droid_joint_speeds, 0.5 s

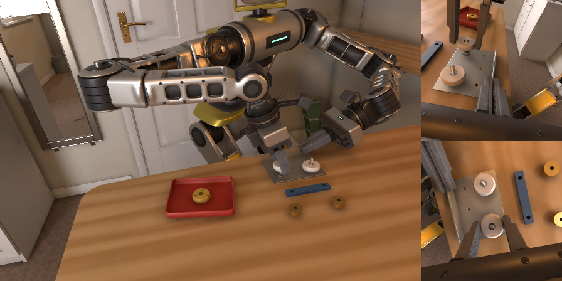R joints 19 91 -19 136 -86 70 -11, 321 -271 818, 18 27 -95, 83 -55 0, 38. L joints 64 11 -80 87 120 -57 113, 316 -165 802, -50 -74 -45, -83 56 0, 3. Torso joints 263. Base. Camera 612 -709 1189, -67 55 -51, 67 73 -9

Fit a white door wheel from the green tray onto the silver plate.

[-0.04, 0.01, -0.04, 0.00, -0.05, -0.06, -0.01, 1.00, 0.00, 0.00, 0.00, 0.00, 0.00, 0.00, 0.00, 1.00, 0.000, 0.000, 0.000, 0.000]
